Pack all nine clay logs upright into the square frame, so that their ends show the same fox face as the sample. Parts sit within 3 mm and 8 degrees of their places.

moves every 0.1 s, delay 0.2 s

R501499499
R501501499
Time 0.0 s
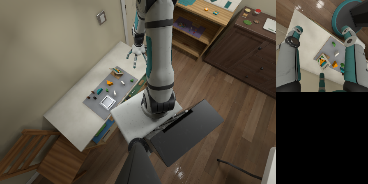C570 R498686394500600500417500444158t500410647i585472647m553573647r447573647l415472647e511542334

R501507499e500508500
R500515500e500517500
R500522499e500522501
R501526499e499524504
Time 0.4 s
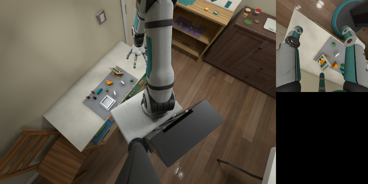C570 R499687394500600500417500444158t500410647i585472647m553573647r447573647l415472647e511541335

R501523499e500522502
R501520500e500521500
R501519499e500521500
R501520499e500520500
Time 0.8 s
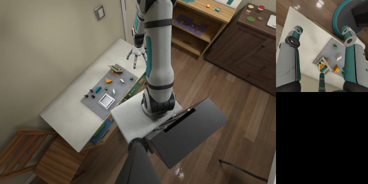C570 R498688394500600500417500444158t500410647i585472647m553573647r447573647l415472647e510542335

R500518499e500520499
R500519499e500520499
R501516499e500519498
R501510499e501514496
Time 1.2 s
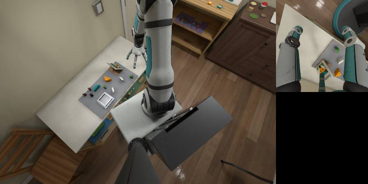C570 R498688394500600500417500444158t500410647i585472647m553573647r447573647l415472647e510541335

hold
hold
hold
hold
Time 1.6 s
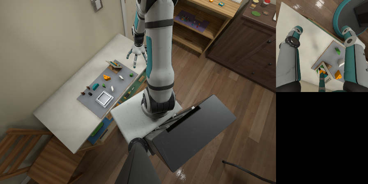C570 R499686394500600500417500444158t500410647i585472647m553573647r447573647l415472647e511542334

hold
Ri501500500l499500500
Ri507498497l493498497
Ri514496493l486496493
Ri523493485l477493485
hold
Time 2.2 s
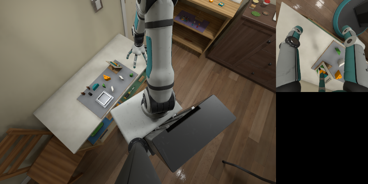C570 R498686394500600500417500444158t500410647i587472646m553573647r447573647l413472646e511542334

Ri512496491l488496491
Ri507497494l493497494
hold
Ri502499498l498499498
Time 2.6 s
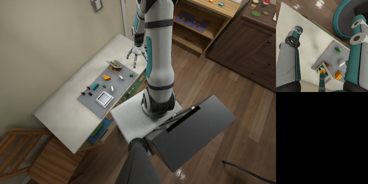C570 R498686394500600500417500444158t500410647i609465633m553573647r447573647l391465633e511542334

Rt500503500m498498500r502498500
Rt500506500m496495500r504495500
R499500498500501500500t500509500m495493500r505493500
R498499496500502500500t500510500m494492500r506492500
R498499494500503500500t500509500m494492500r506492500
R497499493500504500500t500507500m494491500r506491500
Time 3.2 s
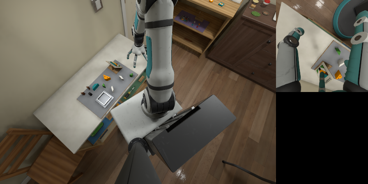C570 R498686393500600500417500444151t500416647i613463629m549568647r451568647l387463629e511542334

R496499492500505500500t500506500m494491500r506491500
R495499492500505500500t500505500m494491500r506491500
R496499492500505500500t500506500m494491500r506491500
R496499492500505500500t500507500m493491500r507491500
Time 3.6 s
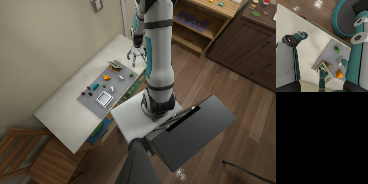C570 R497686391500600500414500450127t500427647i613463629m542557647r458557647l387463629e510541333

R496500492500505501500t500508500m493491500r507491500
R496500492500505501500t500508500m493491500r507491500
R496499492500505500500t500508500m493491500r507491500
R495499493500505500500t500508500m493491500r507491500
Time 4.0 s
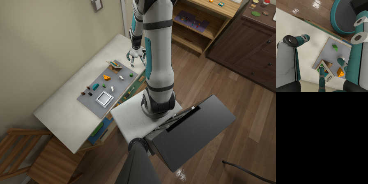C570 R495686388500600500410500457104t500435647i613463629m534546647r466546647l387463629e509540331

R495500493500505500500t500508500m493490500r507490500
R496500492500505500500t500509500m493490500r507490500
R496499492500505500500t500510500m493490500r507490500
R496499492500505500500t500511500m493490500r507490500
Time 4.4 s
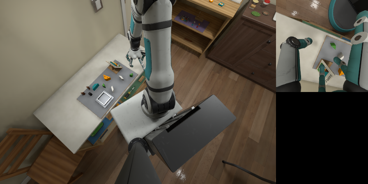C570 R492686385500600500407500464079t500445647i613463629m526536647r474536647l387463629e508539330

R496499492500505500500t500511499m493490499r507490499
R496499492500505500500t500511499m493490499r507490499
R496500492500505501500t500511500m496495500r504495500
R496501491500505501500t500511500m497496500r503496500
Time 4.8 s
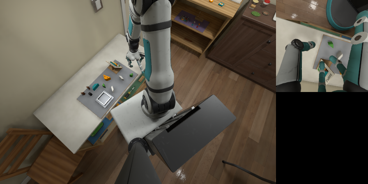C570 R490686381500600500404500471052t500458647i613463629m518524647r482524647l387463629e507538328

R496502491500505500500t500511500
R496506492500504500500t500506500
R495511492500504500500t500503498i498501501m497496498r503496498l502501501
R495515492500505500500t500501500i501500500m500499500r500499500l500501500
